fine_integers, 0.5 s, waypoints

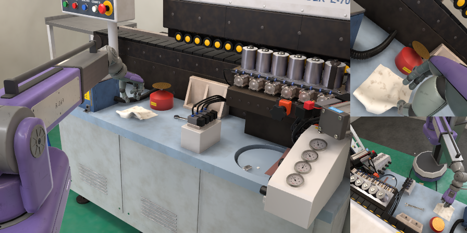R 292 805 119, 5 5 -100, 77 63 7, 30, tips 15 26 122, 24 70 123, 6 70 123, -9 31 78, -18 32 70. Camera 297 -590 669, 11 90 -41, 99 -11 2
29200,80536,11894,13404,28130,1090,2950,1516,2559,12166,2363,7007,12290,613,7011,12270,-850,3122,7838,-1835,3193,7048

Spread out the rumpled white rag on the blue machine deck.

32792,85242,6103,13586,28590,882,2934,1565,2517,12112,2361,7052,12289,611,7051,12270,-847,3100,7716,-1761,3291,7060
